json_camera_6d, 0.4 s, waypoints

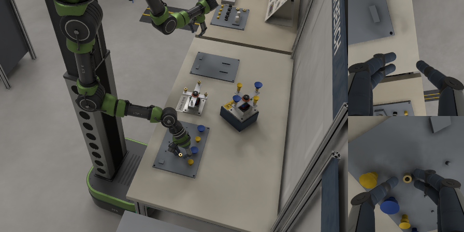R 33 183 1610, -1 65 76, -80 -46 38, 27, tips 0 -22 145, 12 21 146, -12 21 146. L 142 -522 2087, -1 64 76, -84 -42 34, 36, tips 0 27 145, 12 -26 147, -12 -26 146. Base. Camera 1374, 1 -65 -76
{"right": {"position": [0.033, 0.183, 1.610], "rotation": [-0.596, 0.610, -0.522, -0.803, -0.460, 0.379], "gripper": 0.027, "thumb": [0.000, -0.022, 0.145], "index": [0.012, 0.021, 0.146], "middle": [-0.012, 0.021, 0.146]}, "left": {"position": [0.142, -0.522, 2.087], "rotation": [-0.547, 0.636, -0.544, -0.837, -0.425, 0.344], "gripper": 0.036, "thumb": [0.000, 0.027, 0.145], "index": [0.012, -0.026, 0.147], "middle": [-0.012, -0.026, 0.146]}, "base": [0.000, 0.000, 0.000]}

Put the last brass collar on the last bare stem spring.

{"right": {"position": [0.033, 0.186, 1.614], "rotation": [-0.596, 0.610, -0.522, -0.803, -0.460, 0.380], "gripper": 0.021, "thumb": [0.000, -0.018, 0.144], "index": [0.012, 0.017, 0.145], "middle": [-0.012, 0.017, 0.145]}, "left": {"position": [0.142, -0.522, 2.087], "rotation": [-0.547, 0.636, -0.544, -0.837, -0.425, 0.345], "gripper": 0.036, "thumb": [0.000, 0.027, 0.145], "index": [0.012, -0.026, 0.147], "middle": [-0.012, -0.026, 0.146]}, "base": [0.000, 0.000, 0.000]}
